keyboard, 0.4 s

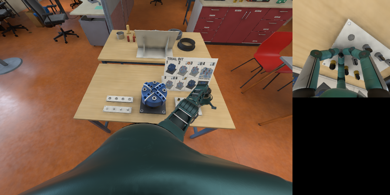R 432 738 378, 0 100 0, -100 0 4, 11, tips 0 -15 150, 12 7 150, -11 7 150. Camera 767, 0 85 53, 100 0 0

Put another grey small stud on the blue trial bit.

> r2 s1 x11
